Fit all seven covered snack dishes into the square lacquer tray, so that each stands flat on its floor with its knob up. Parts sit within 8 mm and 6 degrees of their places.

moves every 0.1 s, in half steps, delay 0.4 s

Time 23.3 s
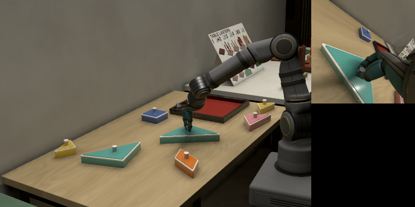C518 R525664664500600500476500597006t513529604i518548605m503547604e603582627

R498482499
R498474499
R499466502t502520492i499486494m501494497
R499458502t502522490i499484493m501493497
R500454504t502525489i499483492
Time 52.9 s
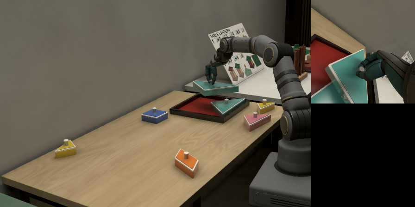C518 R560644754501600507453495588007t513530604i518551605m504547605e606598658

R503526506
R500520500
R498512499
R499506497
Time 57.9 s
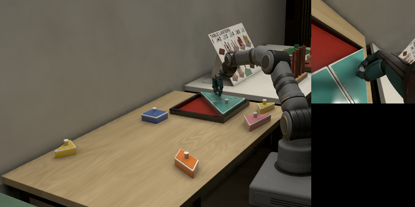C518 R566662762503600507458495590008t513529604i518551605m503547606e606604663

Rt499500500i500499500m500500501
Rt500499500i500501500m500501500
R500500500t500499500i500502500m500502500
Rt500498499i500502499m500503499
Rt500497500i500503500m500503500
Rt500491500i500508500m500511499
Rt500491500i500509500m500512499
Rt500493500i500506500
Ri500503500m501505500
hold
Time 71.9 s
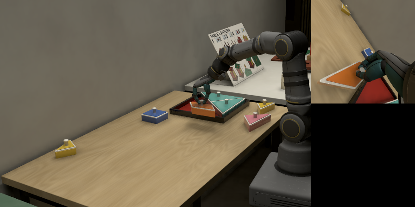C518 R541648696501600500405501532007t513529604i517549605m504549605e605581625

R517498567500492500500
R513500561500494500500
R511504553500494500500
R508506545
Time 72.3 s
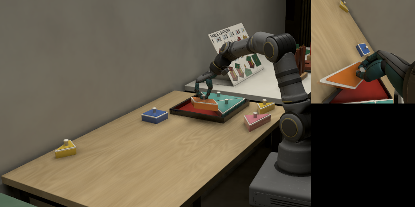C518 R545648711500600501403500526007t513529604i517549605m504549605e600585636

R506512528
R503516515500498500500
R503516504
R502510501
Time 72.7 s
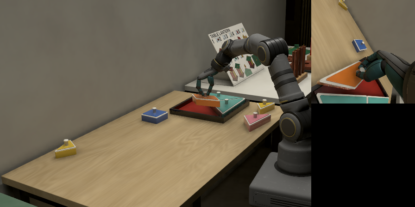C518 R547648721501600500402501522007t513529604i517549605m504549605e597590645

R501504498
hold
hold
hold
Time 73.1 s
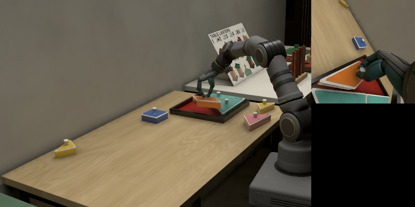C518 R548651723501600500402501521007t513529604i517548605m504549605e597592647

hold
hold
hold
hold
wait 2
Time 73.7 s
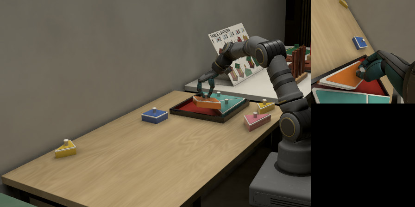C518 R548651723501600500402500521007t513529604i517548605m504549605e597592647

Rt499508498
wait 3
R498500499504500500500
R498502499506498501500
R498506499510496503500
R500512500512496504500
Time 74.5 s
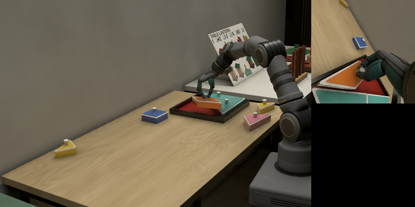C518 R548651723501600500402500521007t512529604i517548605m504549605e597592647

R500516500510498503500
R500516500507498504500
R500518500
R500518500
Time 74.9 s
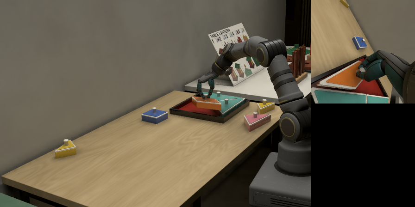C518 R548653723499600506402498520007t512529604i517548605m504549605e597590645

R499518497
R500518496t501508497i500496499m500495498
R501516494
R503516495
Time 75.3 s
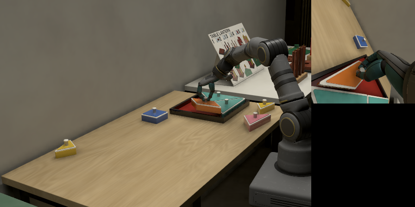C518 R548656723497600509402496519007t512529604i517548605m504549605e598590645

R502512496
R503508499
hold
hold
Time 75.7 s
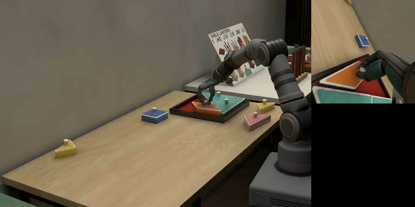C518 R548660722497600509402496519007t513529604i518549605m504549605e598590645

hold
hold
hold
hold
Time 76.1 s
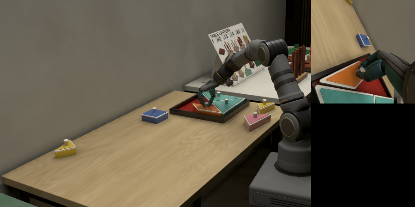C518 R548661722497600509402496519007t513529604i518549605m504549605e598590646

hold
hold
R500500500
R501502498499500502500
R503504499
R503504499498500504500
R501502498
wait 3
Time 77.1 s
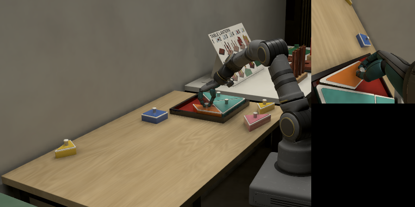C518 R549662722496600508402495519007t513529604i518549605m504549605e598590646

R500500500t500506498i500497499m500496498
Rt500502500i500499500m500499500
Rt500499500i500501500m500501500
Rt500499500i500502500m500502500
Rt500498500i500502500m500502500
Rt500498500i500503500m500503500
Rt500494500i500506500m500507500
Rt500491500i500510500m500510500
hold
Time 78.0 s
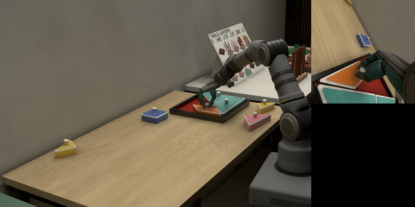C518 R549662722496600508402494519011t513527604i518551605m503551606e599590646

hold
hold
hold
hold
hold
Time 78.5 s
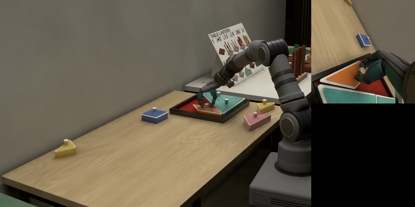C518 R549662722496600508402494519029t513519604i518560605m503560606e599590646

R499492502
R499484502
R499468502
R504454502
R519444503500504500500
R537444506500508500500
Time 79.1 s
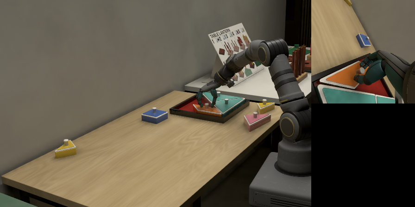C518 R549661722496600508402494519031t513518604i518561605m503561606e599590646

R562460510500514500500
R581480513499518502500
R593496516497520501500
R595500517497520501500
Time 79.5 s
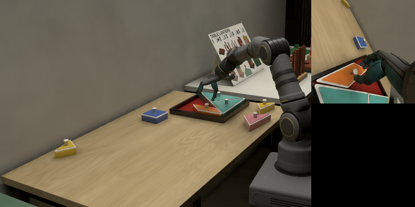C518 R552652722496600508402494521031t513518604i518561605m503561606e600588643

R594502519498518499500
R593500516498518499500
R594500515498520499500
R596500516498520499500
